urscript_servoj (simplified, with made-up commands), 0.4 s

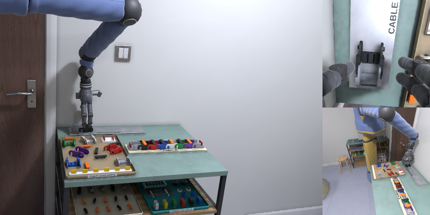R joints 90 27 -124 99 -57 -7 -71, 720 -142 72, 2 -2 -100, -62 -79 0, 73, tips 0 -48 176, 15 47 178, -15 47 178. Torso joints 906. Base. Camera -618 -1372 717, 83 48 -29, 52 -85 10
servoj([1.5716, 0.4790, -2.1622, 1.7329, -0.9957, -0.1160, -1.2471])
rq_move(133)
set_thumb([0.000, -0.048, 0.176])
set_index([0.015, 0.047, 0.178])
set_middle([-0.015, 0.047, 0.178])
set_torso([0.906])
set_base([0.000, 0.000, 0.0000])

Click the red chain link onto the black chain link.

servoj([1.5752, 0.6557, -2.1660, 1.8303, -0.9987, -0.1628, -1.4724])
set_thumb([0.000, -0.048, 0.177])
